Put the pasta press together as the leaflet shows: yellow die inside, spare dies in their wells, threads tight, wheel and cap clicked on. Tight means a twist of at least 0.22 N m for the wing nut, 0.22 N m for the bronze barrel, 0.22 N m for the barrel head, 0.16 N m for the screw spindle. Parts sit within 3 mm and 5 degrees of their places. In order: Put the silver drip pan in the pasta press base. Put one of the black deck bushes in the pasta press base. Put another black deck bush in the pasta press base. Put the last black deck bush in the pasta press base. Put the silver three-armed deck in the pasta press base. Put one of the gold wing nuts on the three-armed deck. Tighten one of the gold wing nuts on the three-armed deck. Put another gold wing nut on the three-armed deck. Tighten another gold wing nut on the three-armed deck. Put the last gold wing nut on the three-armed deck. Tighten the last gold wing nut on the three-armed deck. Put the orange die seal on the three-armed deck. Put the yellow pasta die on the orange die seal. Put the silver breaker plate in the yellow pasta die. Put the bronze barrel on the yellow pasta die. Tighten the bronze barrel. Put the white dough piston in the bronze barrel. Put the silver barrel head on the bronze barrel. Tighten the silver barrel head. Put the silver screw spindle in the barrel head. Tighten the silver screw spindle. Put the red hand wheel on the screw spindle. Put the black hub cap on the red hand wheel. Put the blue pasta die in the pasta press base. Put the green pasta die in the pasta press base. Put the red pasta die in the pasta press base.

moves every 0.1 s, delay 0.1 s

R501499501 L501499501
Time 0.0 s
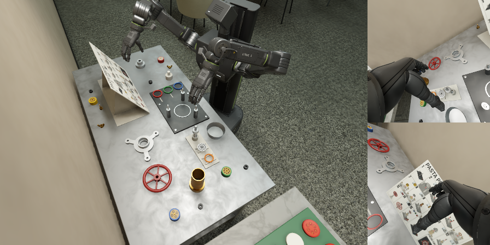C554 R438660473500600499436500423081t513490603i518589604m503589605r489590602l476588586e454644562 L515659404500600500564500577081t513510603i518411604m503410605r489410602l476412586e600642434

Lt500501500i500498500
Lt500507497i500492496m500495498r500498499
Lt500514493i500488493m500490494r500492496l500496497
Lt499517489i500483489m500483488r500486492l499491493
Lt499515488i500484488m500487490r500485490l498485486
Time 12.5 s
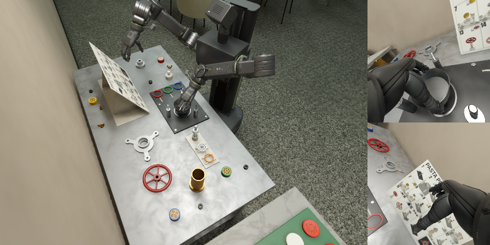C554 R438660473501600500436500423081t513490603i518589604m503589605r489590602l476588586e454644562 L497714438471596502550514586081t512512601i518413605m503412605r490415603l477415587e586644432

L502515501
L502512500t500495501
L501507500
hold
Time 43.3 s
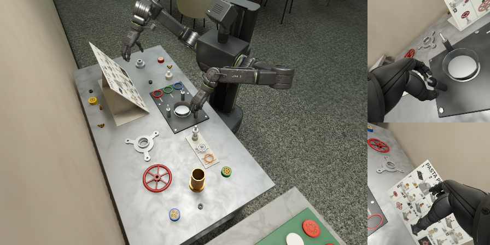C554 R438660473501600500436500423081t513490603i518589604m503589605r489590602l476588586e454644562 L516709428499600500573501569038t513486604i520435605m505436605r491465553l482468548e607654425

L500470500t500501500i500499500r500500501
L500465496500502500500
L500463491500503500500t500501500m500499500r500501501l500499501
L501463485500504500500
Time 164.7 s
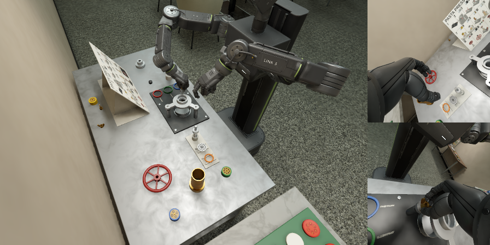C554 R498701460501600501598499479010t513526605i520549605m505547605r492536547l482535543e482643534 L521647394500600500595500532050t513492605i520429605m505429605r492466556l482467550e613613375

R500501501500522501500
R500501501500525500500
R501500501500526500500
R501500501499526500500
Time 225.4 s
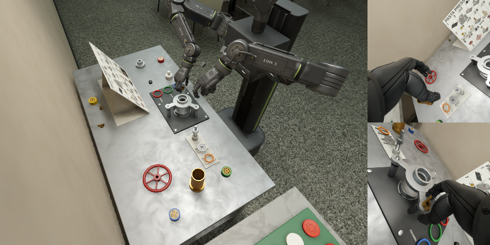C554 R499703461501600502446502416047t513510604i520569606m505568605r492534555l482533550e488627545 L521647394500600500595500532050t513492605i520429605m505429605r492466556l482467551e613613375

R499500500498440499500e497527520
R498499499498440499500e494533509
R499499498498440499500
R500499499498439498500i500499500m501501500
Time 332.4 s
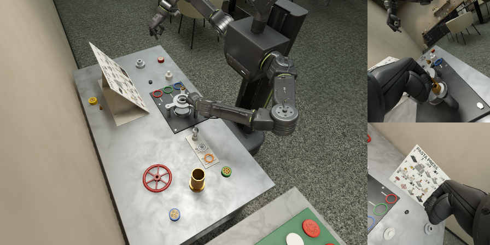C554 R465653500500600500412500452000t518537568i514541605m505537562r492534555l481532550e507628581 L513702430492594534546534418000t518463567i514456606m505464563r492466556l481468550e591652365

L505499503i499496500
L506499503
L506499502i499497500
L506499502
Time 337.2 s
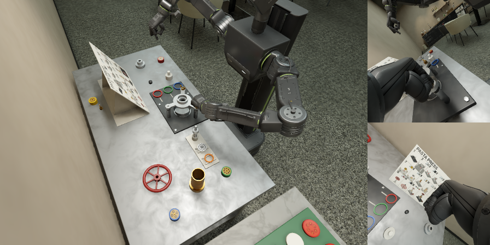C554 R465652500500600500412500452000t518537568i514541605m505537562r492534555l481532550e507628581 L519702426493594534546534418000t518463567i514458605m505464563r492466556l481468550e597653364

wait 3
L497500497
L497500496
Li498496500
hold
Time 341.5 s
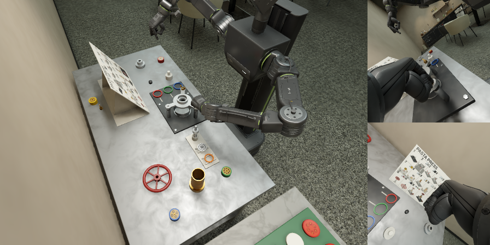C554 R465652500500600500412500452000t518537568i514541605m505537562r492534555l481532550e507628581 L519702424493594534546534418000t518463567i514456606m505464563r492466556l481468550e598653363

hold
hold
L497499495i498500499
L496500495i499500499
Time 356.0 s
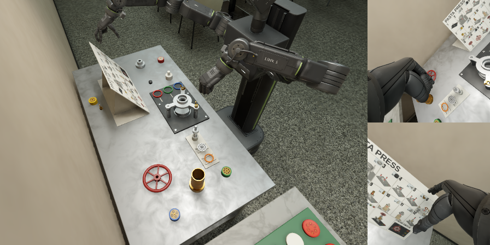C554 R402653499500600500410500456081t512489603i519585605m505589605r492534555l482533550e486626545 L522647396499600500594501533000t518463567i515460605m505464563r492466556l481468550e615613380

B485460527
B483454531
B481448535
B479443538
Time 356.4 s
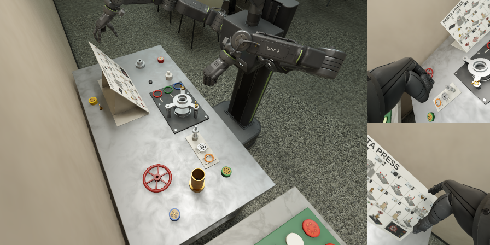C554 R399653501500600500414500449081t512489603i519585605m505589605r492534555l482533550e480626553 L526647408499600500591501540000t518463567i515460605m505464563r492466556l481468550e621613398

B477439541
B476436543
B476433546
B475431547
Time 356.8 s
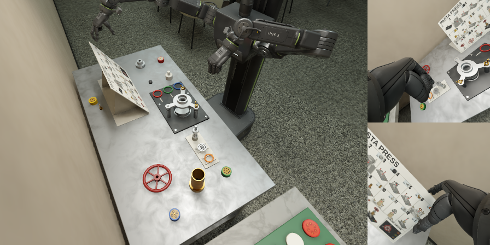C554 R394653504500600500421500438081t512489603i519585605m505589605r492534555l482533550e465626568 L533647429499600500585501552000t518463567i515460605m505464563r492466556l481468550e628613435

B474429548
B474428548
B474428548
B475429548
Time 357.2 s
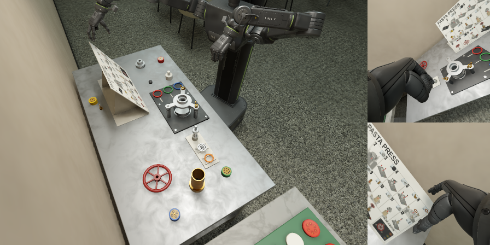C554 R389653506500600500429500429081t512489603i519585605m505589605r492534555l482533550e454626576 L536647448499600500579501562000t518463567i515460605m505464563r492466556l481468550e629613462

B475431547
B476433545
B477436543
B478440540
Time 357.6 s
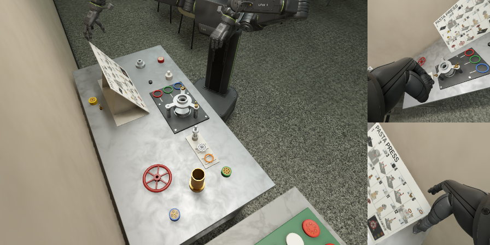C554 R382653508500600500441500420081t512489603i519585605m505589605r492534555l482533550e434626588 L536647472499600499568501573000t518463567i515460605m505464563r492466556l481468550e626613503

B479445537
B481450534
B483456530
B485462526
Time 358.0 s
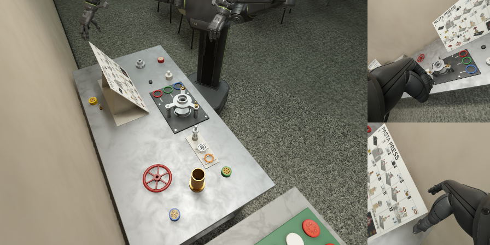C554 R378653508501600500448500414081t512489603i519585605m505589605r492534555l482533550e425626592 L534647487500600499561501579000t518463567i515460605m505464563r492466556l481468550e622613523

B488468522
B491474517
B493482512
B495489507
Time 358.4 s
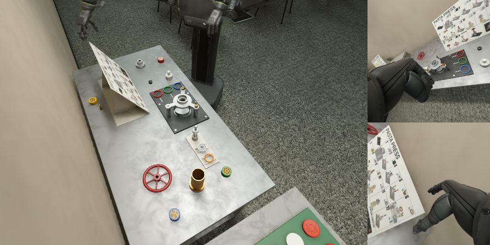C554 R375653508500600500454500411081t512489603i519585605m505589605r492534555l482533550e416626595 L532647498500600499556501583000t518463567i515460605m505464563r492466556l481468550e618613539

B497495504
B496495507
B490489515
B483481525
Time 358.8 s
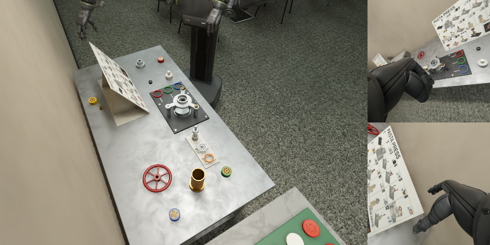C554 R375653508500600500456500410081t512489603i519585605m505589605r492534555l482533550e414626596 L533647500500600499554501584000t518463567i515460605m505464563r492466556l481468550e617613544

B477473534
B472466542
B466459550
B462454557
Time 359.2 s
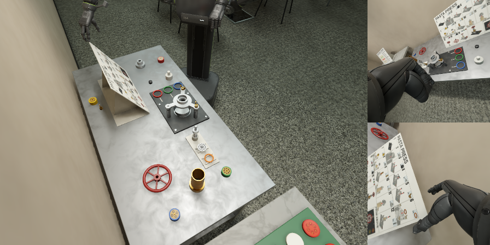C554 R380652506500600500464500407081t512489603i519585605m505589605r492534555l482533550e411626597 L538647513499600499547501588000t518463567i515460605m505464563r492466556l481468550e618613564

B459450562
B457447566
B456444569
B455443570
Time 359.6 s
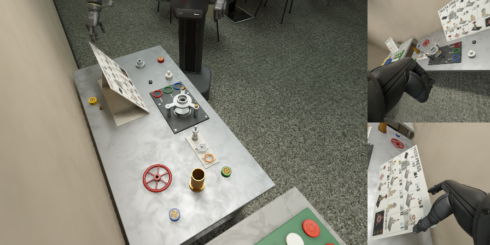C554 R390653504500600500481500402081t512489603i519585605m505589605r492534555l482533550e405626599 L544647537500600499531501595000t518463567i515460605m505464563r492466556l481468550e614613601

B455443570
B456444568
B458447565
B460451560
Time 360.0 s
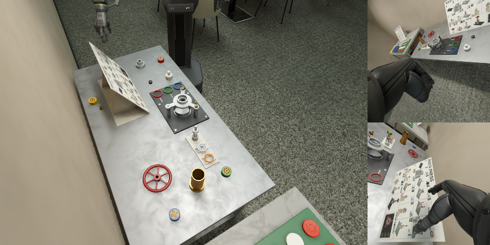C554 R401653503500600500501500400081t512489603i519585605m505589605r492534555l482533550e397626599 L546647567500600499511501599000t518463567i515460605m505464563r492466556l481468550e602613643

B464456555
B468462548
B474468540
B479475531
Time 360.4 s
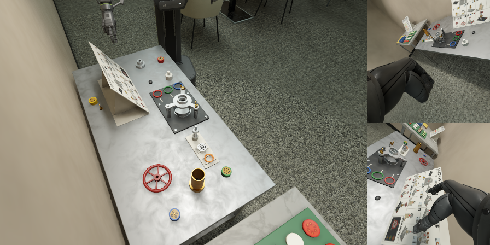C554 R411653505501600500518500402081t512489603i519585605m505589605r492534555l482533550e390626598 L542647592500600499494501600000t518463567i515460605m505464563r492466556l481468550e583613679

B485483522
B492491512
B498495505
B502491503
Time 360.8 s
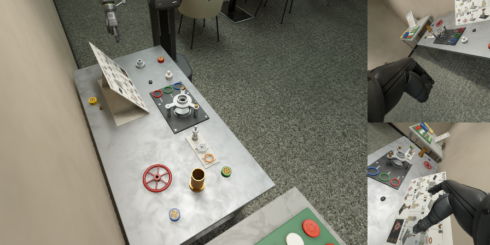C554 R413653505501600500523500403081t512489603i519585605m505589605r492534555l482533550e389626597 L540647600500600499488501599000t518463567i515460605m505464563r492466556l481468550e578613687

B506481505
B509469509
B511459512
B513450514
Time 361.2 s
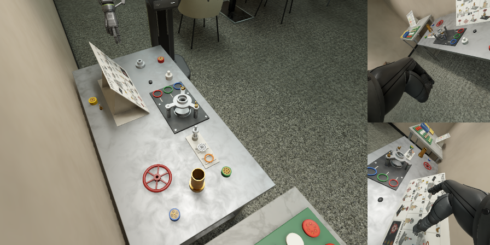C554 R411652499500600500525500403081t512489603i519585605m506589605r492534555l482533550e381626589 L535647596500600499486501599000t518463567i515460605m505464563r492466556l481468550e568613683

B515443516
B517438519
B518434520
B519432520
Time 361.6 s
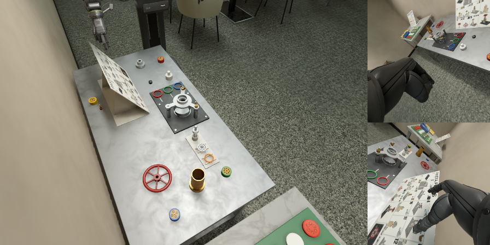C554 R399653483500600500530500405081t512489603i519585605m506589605r492534555l482533550e365626571 L519647586500600499482501598000t518463567i515460605m505464563r492466556l481468550e547613675

B519432520
B519434520
B517437519
B516442517
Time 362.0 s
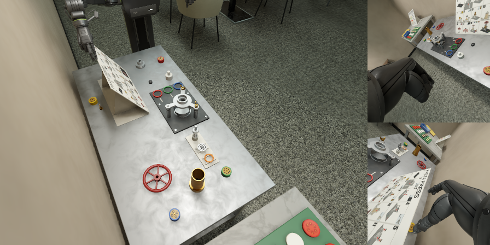C554 R389653466501600500535500406081t512489603i519585605m506589605r492534555l482533550e353626555 L503647575500600499477501597000t518463567i515460605m505464563r492466556l481468550e530613666

B514449515
B512458512
B508467509
B506478506
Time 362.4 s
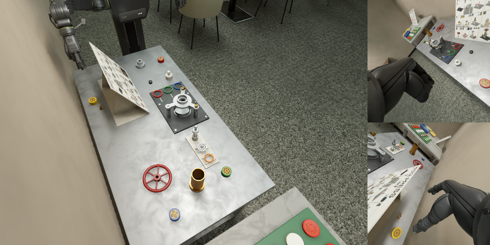C554 R380653450501600500539500408081t512489603i519585605m506589605r492534555l482533550e341626538 L490647564501600499472501596000t518463567i515460605m505464563r492466556l481468550e513613657

B503489504
hold
hold
hold
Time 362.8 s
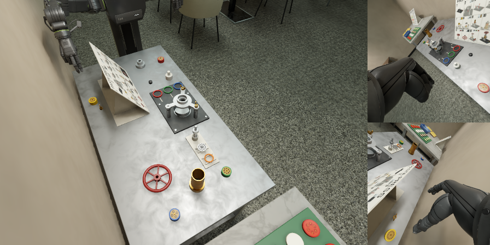C554 R379653446501600500540500408081t512489603i519585605m506589605r492534555l482533550e337626533 L487647562500600499471501596000t518463567i515460605m505464563r492466556l481468550e508613655

hold
hold
hold
hold
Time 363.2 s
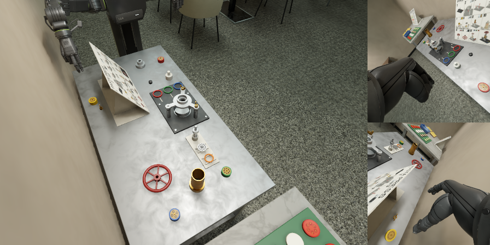C554 R379653446501600500540500408081t512489603i519585605m506589605r492534555l482533550e337626533 L487647562500600499471501596000t518463567i515460605m505464563r492466556l481468550e508613654

hold
hold
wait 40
R497504501t500505502i501499500m500496501
R493510500t500508502i501500500m500497501
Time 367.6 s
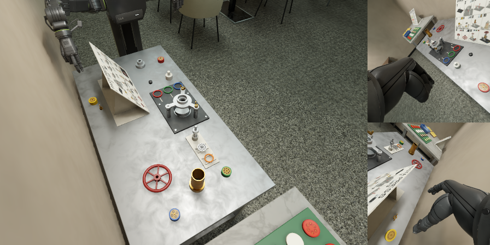C554 R379653447500600500540500408081t512489603i519585605m506589605r492534555l482533550e337626533 L487647562500600499471501596000t518463567i515460605m505464563r492466556l481468550e508613654

R488519499t500514503i500498501m500495501r500500499l500500499
R484524499t500506500i500500499m500496500r500500501l500499500
R485524499t500508499i500494499m500492499r500500501
R488518500t500505499i500492499m500490499r500500501l500500501
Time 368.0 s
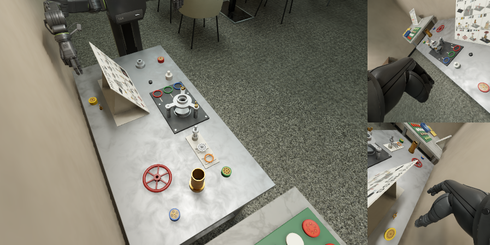C554 R376659446500600500540500408069t513501605i520582606m505583606r492534555l482533550e333629533 L487647562500600499471501596000t518463567i515460605m505464563r492466556l481468550e508613654

R493511501t500502500i500493500m500496500
Rt500502500i500496500m500495500
Rt500505500i500499500m500498500r500500499l500500499
Rt500511500i500498500m500495500r500500498l501500498
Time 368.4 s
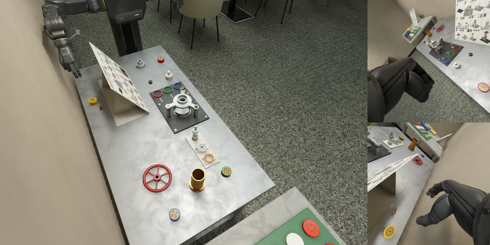C554 R373662446501600500540500408059t513504605i520574606m505577605r492534556l482533551e331630533 L487647562500600499471501596000t518463567i515460605m505464563r492466556l481468550e508613654

Rt500500499i500501500m500499500r500500499l501500500
Rt500497500i500500499m500499500
R500501502r500500501l500500501 L500501501
R500506502t500497500e502506500 L500507501e500507499
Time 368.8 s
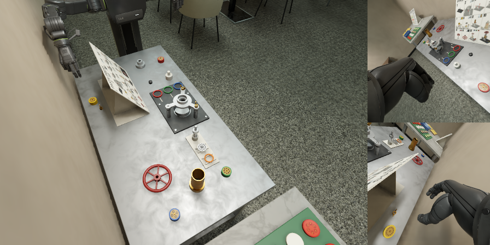C554 R373663446500600500540500408053t513508604i520573606m505573605r492534555l483533550e331631533 L487647562500600499471501596000t518463567i515460605m505464563r492466556l481468550e508613654

R500514501e502515500 L500515501e500516499
R500523501i500500501e502523499 L500524501e500524499
R500531501e500529499 L500531501e501529499
R500532501e500530499 L500532501e501529499
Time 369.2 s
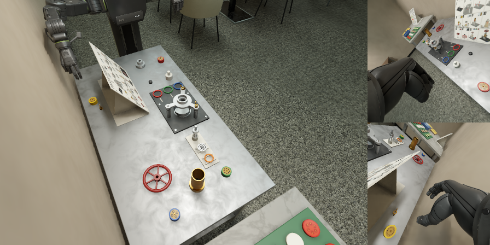C554 R373666446501600500540500408056t512505604i520573605m505573605r492534556l482533550e331634533 L487651562500600499471501596000t518463567i515460605m505464563r492466556l481468550e508617654

R499530501e500529499 L499530501e501529499
R500526502e501528499 L499527502e500527499
R500525502e502527500 L499526502e500527499
R500526502e502528499 L500526501e500527499
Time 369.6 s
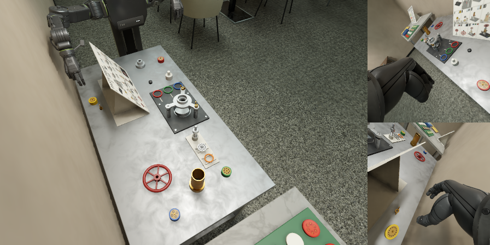C554 R373676446500600500540500408056t512505604i520573606m505573605r492534556l482533550e330643533 L487661562500600499471501596000t518463567i515460605m505464563r492466556l481468550e509626654

R500527501e502528499 L500527501e500528499
R500527501e502528499 L500527501e500528498
R500524501e502527499 L500525501e499527499
R500518501e504525500 L500519501e498524499
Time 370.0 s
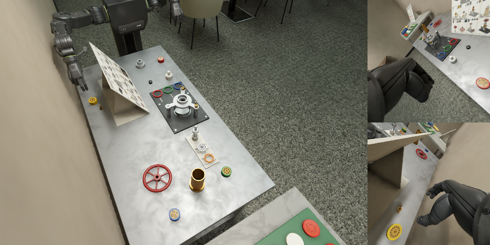C554 R373685446500600500540500408056t512505604i520573606m505573605r492534556l482533550e330652533 L487669562500600499471501596000t518463567i515460605m505464563r492466556l481468550e509634654

Re504516500 L500511501
R500504502
hold
hold
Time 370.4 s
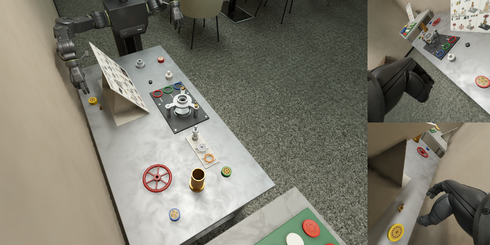C554 R373690446501600500540500408056t512505604i520573606m505573605r492534556l482533550e331657533 L487674562500600499471501596000t518463567i515460605m505464563r492466556l481468550e508640654

R499500501
hold
Rt500501500i500501500
R500504501t500503500m500499500
R500510501t500508500i500498500m500497500r500500499l500500499
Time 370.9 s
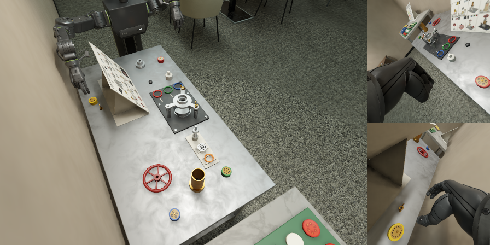C554 R373690446500600500540500408055t512506604i520574606m505573605r492534556l482533550e331658533 L487674562500600499471501596000t518463567i515460605m505464563r492466556l481468550e508640654

R501518501t500501500i500502500m500499500r499500500l501500500
R502526500500501500500t500506500i500498500m500497500r500500499l500500499
R503532500500504500500t500498500m500499500r500500501l500500501
R505537501500508500500t500499500m500498500
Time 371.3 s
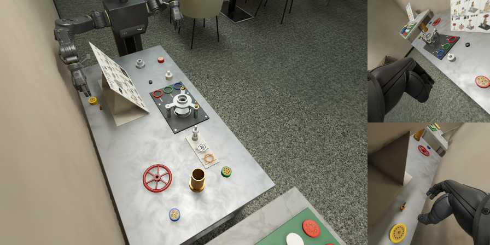C554 R373696446500600500539500408049t513511604i520573606m505571605r491534555l482533550e330659533 L487674562500600499471501596000t518463567i515460605m505464563r492466556l481468550e508640654

R509538501500513499500t500499500i500497500
R512537501499516499500t500501500i500501500
R513534500499518500500t501507500i500499500m500497500r500500499l500500499
R513530499499517500500t500502500i500499500m500498500
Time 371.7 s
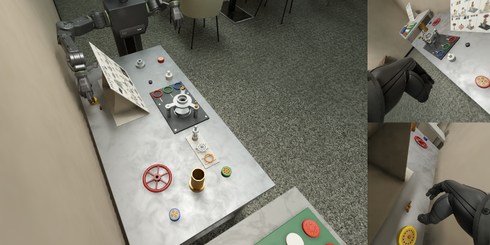C554 R376708445501600500527500404048t512510604i520571606m505569605r492534556l482533551e330663532 L487674562500600499471501596000t518463567i515460605m505464563r492466556l481468550e508640654

R511524499500515500500i500496500m500498500
R509518500500511500500e513509495
R506511501500508500500t500501500i500501500
R503505501t500506500i500499500m500497500
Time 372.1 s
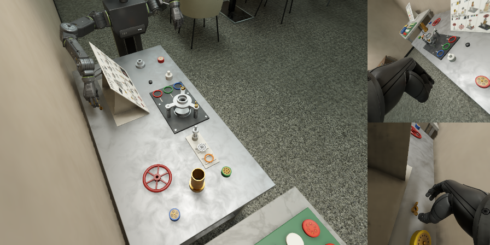C554 R380716445501600500511500401043t513512604i520568606m505567605r492534555l482533550e334664530 L487674562500600499471501596000t518463567i515460605m505464563r492466556l481468550e508640654

Rt500499500i500498500m500499500
Rt500498500
Rm500501500
hold
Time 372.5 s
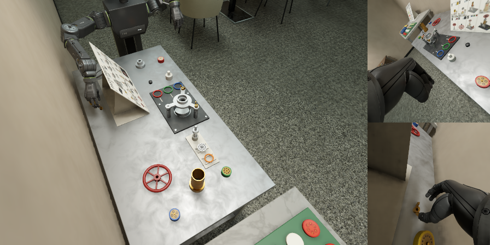C554 R380717445501600500508500400042t513513604i520567606m505566605r492534555l482533550e335665530 L487674562500600499471501596000t518463567i515460605m505464563r492466556l481468550e508640654

R500500501
R500503501500501500500
R500506500500503500500
R499511500500504500500
R498514500500505500500
